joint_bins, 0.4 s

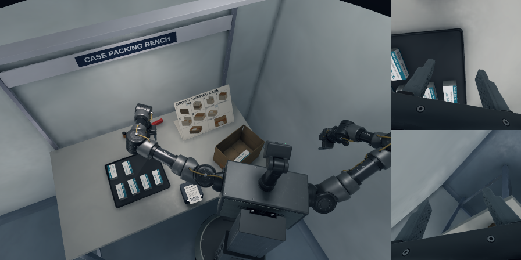R joints -43 136 28 121 -43 -5 65, 525 -371 298, 38 0 -93, -93 0 -38, 80. L joints 110 78 -125 78 -77 10 -74, 390 667 186, -2 -4 -100, 29 -96 4, 64. Torso joints 779. Base. Camera -437 225 1649, 54 10 -83, 20 -98 2

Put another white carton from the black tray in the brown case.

128 128 128 128 128 128 128 185 118 145 127 85 136 132 105 149 128 128 128 128
